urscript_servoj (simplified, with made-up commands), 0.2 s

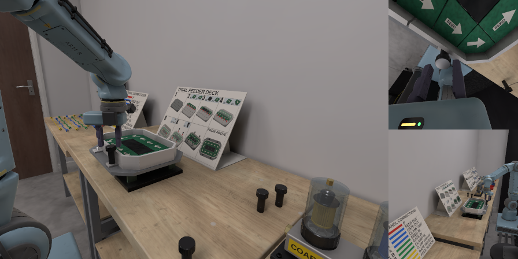R joints -22 -4 11 125 -18 69 143, 316 172 130, -1 0 -100, 77 -63 -1, 38. Torso joints 381. Base. Camera 124 -381 315, 64 73 -26, 75 -66 2
servoj([-0.3922, -0.0637, 0.1863, 2.1867, -0.3099, 1.2010, 2.4962])
rq_move(121)
set_torso([0.381])
set_base([0.000, 0.000, 0.0000])

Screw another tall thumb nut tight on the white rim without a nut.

servoj([-0.4962, -0.1173, 0.0273, 2.1656, -0.3525, 1.2951, 2.2679])
